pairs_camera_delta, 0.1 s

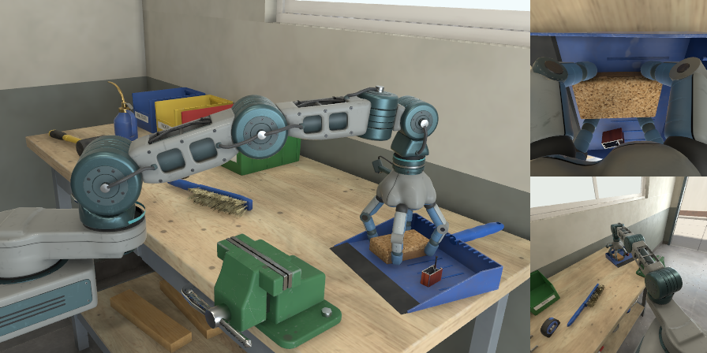R 275 135 1006, 2 93 36, 92 12 -36, 87, tips 0 -52 157, 53 0 157, 0 54 157, -55 0 157. Camera 1404, 2 -94 -35

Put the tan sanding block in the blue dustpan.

position x=-1 y=+3 z=+2 rotation rx=+0.0 ry=+0.0 rz=-0.1 grip=-15 thumb thumb_x=+0 thumb_y=+13 thumb_z=-2 index index_x=-18 index_y=-1 index_z=-3 middle middle_x=-3 middle_y=-19 middle_z=-3 ring ring_x=+20 ring_y=-1 ring_z=-4
